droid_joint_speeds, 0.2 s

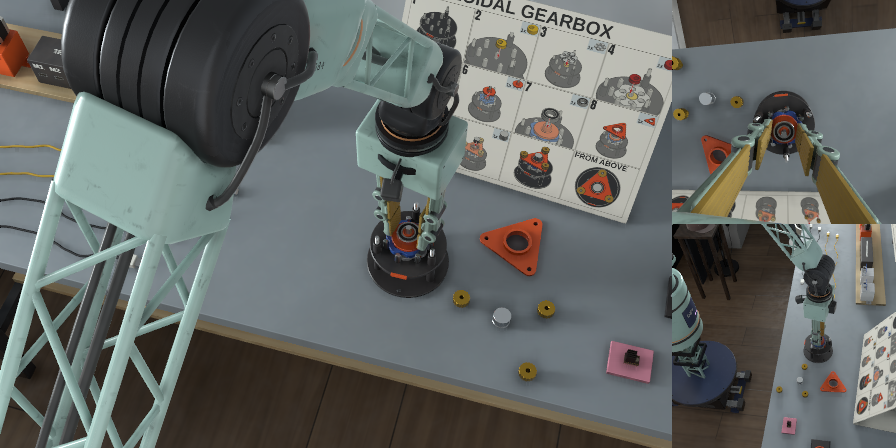R joints 14 42 101 0 37 -1, 795 -184 107, 0 0 -100, 22 97 0, 42. Torso joints 165. Camera 158 -328 1204, 48 19 -86, 29 -96 -6

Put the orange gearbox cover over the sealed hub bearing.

[0.00, -0.09, -0.03, 0.00, 0.12, 0.00, 0.76, 0.000]
